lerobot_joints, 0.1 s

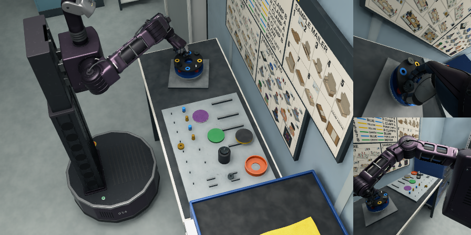R joints 105 -20 -126 74 -91 81 -46, 491 131 117, 0 0 -100, 74 -67 0, 35, tips 13 15 104, 20 63 106, 5 63 105, -9 34 51, -18 33 47. Torso joints 592. Base. Camera 129 -1400 1577, 12 61 -78, 96 -28 -7
{"j1.pos": 105.2, "j2.pos": -20.1, "j3.pos": -125.6, "j4.pos": 73.6, "j5.pos": -91.3, "j6.pos": 80.6, "j7.pos": -45.9, "grip.pos": 44, "thumb_x.pos": 12.7, "thumb_y.pos": 15.3, "thumb_z.pos": 104.4, "index_x.pos": 20.1, "index_y.pos": 63.5, "index_z.pos": 105.6, "middle_x.pos": 5.4, "middle_y.pos": 62.6, "middle_z.pos": 105.0, "ring_x.pos": -8.7, "ring_y.pos": 34.4, "ring_z.pos": 51.4, "little_x.pos": -18.3, "little_y.pos": 33.1, "little_z.pos": 46.6, "t1.pos": 591.9, "forward.pos": 0.0, "left.pos": 0.0, "turn_left.pos": 0.0}

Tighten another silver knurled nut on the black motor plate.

{"j1.pos": 104.5, "j2.pos": -16.0, "j3.pos": -122.6, "j4.pos": 79.7, "j5.pos": -99.3, "j6.pos": 78.9, "j7.pos": -50.3, "grip.pos": 43, "thumb_x.pos": 13.0, "thumb_y.pos": 16.2, "thumb_z.pos": 104.2, "index_x.pos": 20.0, "index_y.pos": 63.0, "index_z.pos": 105.7, "middle_x.pos": 5.4, "middle_y.pos": 62.7, "middle_z.pos": 105.0, "ring_x.pos": -8.7, "ring_y.pos": 33.4, "ring_z.pos": 55.4, "little_x.pos": -17.5, "little_y.pos": 32.7, "little_z.pos": 49.1, "t1.pos": 591.4, "forward.pos": 0.1, "left.pos": 0.1, "turn_left.pos": 0.0}
